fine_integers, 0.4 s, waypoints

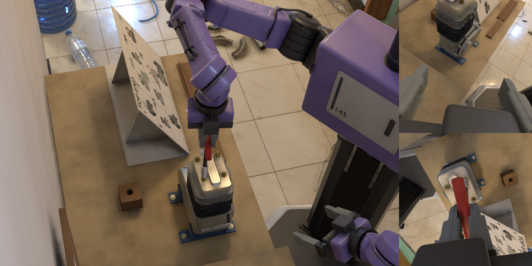R 439 -223 461, 0 0 -100, 70 -71 0, 13. L 395 63 365, -10 -80 -59, -99 13 0, 94. Base. Camera 1100 269 1592, -47 -37 -80, -66 75 5
43860,-22290,46110,-29058,-11931,58,1338,39480,6314,36467,15312,-17454,7788,9400,0,0,0

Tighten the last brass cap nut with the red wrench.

43887,-22288,47657,-29061,-11927,62,1138,39460,6336,36474,15308,-17448,7789,9400,-6,0,4
